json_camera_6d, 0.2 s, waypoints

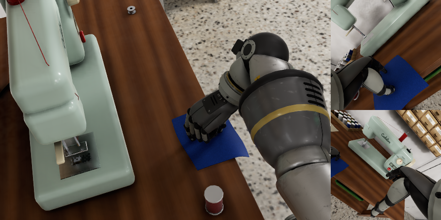R 49 -276 753, 11 62 77, -95 28 -9, 81, tips 13 -10 103, 18 89 104, 3 90 105, -11 90 102, -24 88 86. L 79 42 764, 11 61 78, 95 -29 9, 23, tips 12 -16 105, 12 -67 106, 5 -37 62, -8 -34 56, -18 -33 50. Camera 1520, -12 -62 -77
{"right": {"position": [0.049, -0.276, 0.753], "rotation": [0.275, 0.729, -0.627, -0.955, 0.284, -0.088], "gripper": 0.081, "thumb": [0.013, -0.010, 0.103], "index": [0.018, 0.089, 0.104], "middle": [0.003, 0.090, 0.105], "ring": [-0.011, 0.090, 0.102], "little": [-0.024, 0.088, 0.086]}, "left": {"position": [0.079, 0.042, 0.764], "rotation": [-0.276, -0.736, 0.619, 0.955, -0.285, 0.086], "gripper": 0.023, "thumb": [0.012, -0.016, 0.105], "index": [0.012, -0.067, 0.106], "middle": [0.005, -0.037, 0.062], "ring": [-0.008, -0.034, 0.056], "little": [-0.018, -0.033, 0.050]}}

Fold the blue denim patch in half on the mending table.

{"right": {"position": [0.049, -0.276, 0.753], "rotation": [0.274, 0.729, -0.627, -0.955, 0.284, -0.088], "gripper": 0.081, "thumb": [0.013, -0.010, 0.103], "index": [0.018, 0.089, 0.104], "middle": [0.003, 0.090, 0.105], "ring": [-0.011, 0.090, 0.102], "little": [-0.024, 0.088, 0.086]}, "left": {"position": [0.079, 0.042, 0.764], "rotation": [-0.276, -0.734, 0.620, 0.954, -0.287, 0.085], "gripper": 0.026, "thumb": [0.013, -0.014, 0.105], "index": [0.012, -0.066, 0.106], "middle": [0.005, -0.037, 0.062], "ring": [-0.008, -0.034, 0.055], "little": [-0.018, -0.033, 0.049]}}
